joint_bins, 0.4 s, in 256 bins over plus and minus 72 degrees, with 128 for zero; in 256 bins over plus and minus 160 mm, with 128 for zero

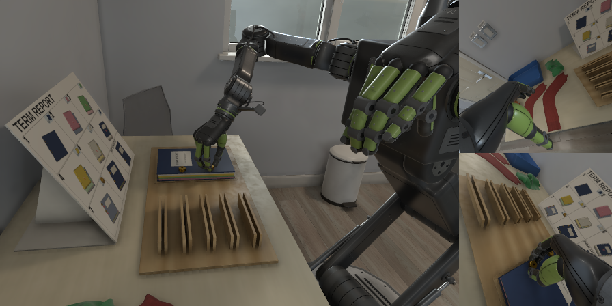R joints 102 58 -121 118 -127 42 -124, 471 -203 51, 1 0 -100, 92 38 1, 12, tips 15 33 124, 24 59 126, 6 60 125, -10 43 56, -22 42 51. L joints 88 60 -43 112 77 -108 42, 442 298 342, 0 0 -100, -100 0 0, 96, tips 15 12 123, 21 -106 124, 4 -106 125, -13 -107 122, -28 -104 102. Torso joints 329. Base. Camera 760 540 466, -38 -82 -43, -92 39 6

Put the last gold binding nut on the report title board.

116 107 143 129 119 194 213 0 128 128 128 128 128 128 128 128 128 128 128 128 128 128 128 128 128 128 128 128 128 128 255 128 128 128 128 128 128 128 128 128 128 128 128 128 128 128 128 128 128 128
